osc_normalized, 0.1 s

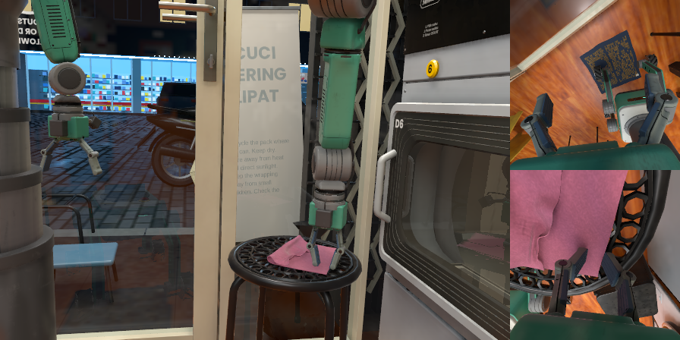R 445 -431 472, 0 0 -100, -22 -98 0, 25. L 441 172 630, 0 0 -100, 0 -100 0, 116. Base. Camera -419 -417 811, 97 17 -16, 18 -98 4

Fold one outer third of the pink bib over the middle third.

[0.005, -0.005, -0.007, 0.000, 0.000, 0.000, 0.57, 0.000, 0.000, 0.000, 0.000, 0.000, 0.000, -1.00, 0.000, 0.000, 0.000]
